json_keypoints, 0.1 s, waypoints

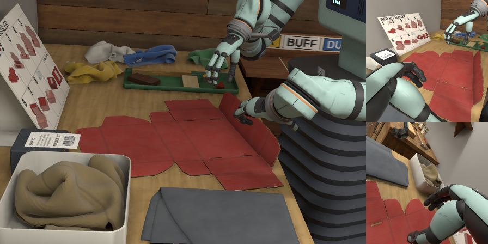R 412 -4 193, 13 7 -99, 88 46 14, 53, tips 13 7 105, 18 72 105, 4 72 105. L 435 261 193, -51 -42 -75, -65 76 3, 78, tips 17 21 99, 20 -67 88, 4 -71 93. Base. Camera 1007 1170 645, -36 -84 -40, -93 36 7
{"right": {"points": [397.3, -11.8, 312.2, 380.4, -20.5, 188.3, 444.2, 13.0, 198.6], "thumb": [12.7, 6.7, 104.6], "index": [17.7, 71.9, 105.2], "middle": [3.6, 72.3, 105.1]}, "left": {"points": [496.1, 311.5, 282.5, 402.6, 298.2, 193.9, 466.5, 224.5, 191.2], "thumb": [17.0, 21.1, 98.8], "index": [19.6, -67.5, 88.1], "middle": [3.9, -70.8, 93.3]}, "base": [0.0, 0.0, 0.000]}

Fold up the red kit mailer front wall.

{"right": {"points": [398.3, -12.8, 311.8, 381.1, -21.7, 187.8, 445.6, 12.1, 198.2], "thumb": [12.8, 5.8, 104.4], "index": [17.7, 71.7, 105.2], "middle": [3.6, 72.4, 105.1]}, "left": {"points": [497.4, 309.6, 282.6, 404.0, 297.3, 193.8, 467.3, 223.3, 190.9], "thumb": [17.3, 21.1, 98.8], "index": [19.6, -67.7, 88.7], "middle": [3.9, -71.3, 93.9]}, "base": [-4.3, 4.3, -0.017]}
